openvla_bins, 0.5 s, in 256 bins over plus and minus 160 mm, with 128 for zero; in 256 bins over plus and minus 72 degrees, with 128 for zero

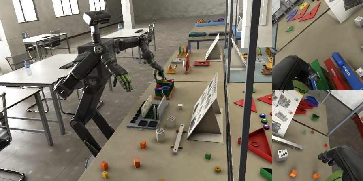R -73 -20 1226, 10 93 36, 78 16 -61, 96, tips 15 -12 123, 21 106 124, 4 106 125, -13 107 122, -28 104 102. L 188 -88 1869, 6 93 37, -94 -7 32, 19, tips 15 -23 124, 16 -71 125, 6 -43 69, -10 -40 61, -21 -40 55. Base. Camera 756, -10 -93 -36

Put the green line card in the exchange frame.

128 128 128 128 128 128 255 128 128 128 128 128 128 128 128 128 128 128 128 128 128 128 111 74 74 129 128 128 13 128 128 128 128 129 128 128 128 124 128 128 126 127 128 125 128 128 128
